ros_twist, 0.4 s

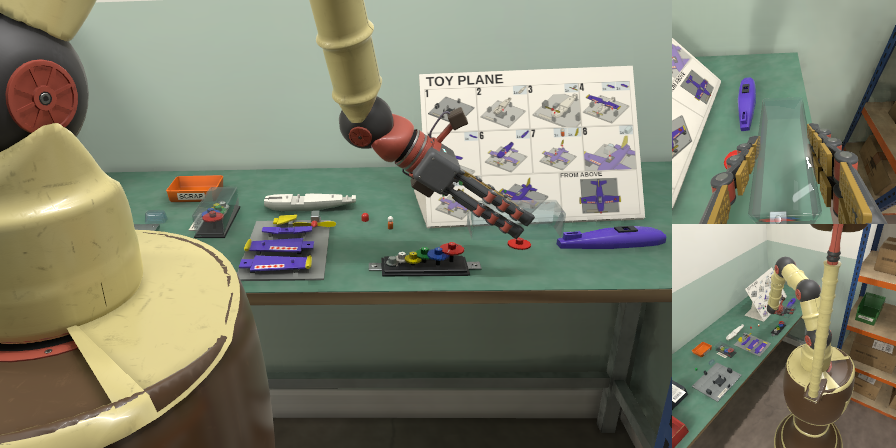R 442 -548 108, -6 -83 -56, -100 8 0, 57. Camera -452 -251 525, 90 -2 -43, -4 -100 -4

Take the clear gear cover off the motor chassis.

twist: {linear: {x: -0.019, y: -0.101, z: -0.121}, angular: {x: 0.00, y: 0.00, z: 0.00}}
gripper: {position: 0.045}
